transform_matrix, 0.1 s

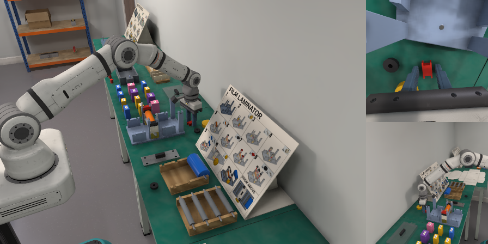R 732 176 16, 0 0 -100, -16 99 0, 34. Base. Camera 205 -889 789, 35 76 -55, 90 -43 -3
matrix: -0.987 -0.158 0.004 0.732 -0.158 0.987 -0.004 0.176 -0.003 -0.005 -1.000 0.016; gripper: 0.034
base: 0.000 0.000 0.000

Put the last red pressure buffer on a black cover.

matrix: -0.987 -0.158 0.001 0.732 -0.158 0.987 0.004 0.176 -0.001 0.004 -1.000 0.016; gripper: 0.010
